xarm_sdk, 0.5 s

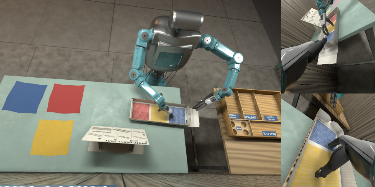R 551 -2 815, 7 -1 -100, 43 90 2, 96, tips 15 -12 122, 21 105 124, 4 106 125. L 476 336 869, 8 -5 -100, -49 87 -8, 29, tips 55 -104 74, 27 -143 97, 4 -154 102. Base. Camera 960 -376 2076, -42 11 -90, 0 99 13
right.set_servo_cartesian([550.6, -1.9, 814.8, 178.6, 3.8, 154.3])
right.set_gripper_position(850)
right.move_thumb(15.2, -11.8, 122.2)
right.move_index(21.1, 105.5, 124.3)
right.move_middle(3.9, 106.4, 125.1)
left.set_servo_cartesian([476.5, 336.4, 869.4, -175.5, 2.5, -150.5])
left.set_gripper_position(261)
left.move_thumb(55.4, -103.7, 74.5)
left.move_index(27.3, -142.8, 97.3)
left.move_middle(3.8, -153.6, 101.8)
base.move(0.0, 0.0, 0.0)

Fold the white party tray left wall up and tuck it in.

right.set_servo_cartesian([546.9, -7.1, 798.2, 181.1, 3.1, 154.4])
right.set_gripper_position(781)
right.move_thumb(15.4, -7.5, 123.3)
right.move_index(21.0, 105.1, 124.0)
right.move_middle(5.0, 93.0, 128.2)
left.set_servo_cartesian([461.6, 374.7, 852.5, -174.6, 3.5, -136.6])
left.set_gripper_position(258)
left.move_thumb(55.4, -103.6, 74.5)
left.move_index(27.2, -142.5, 97.4)
left.move_middle(3.9, -153.7, 101.6)
base.move(0.1, 0.0, 0.0)
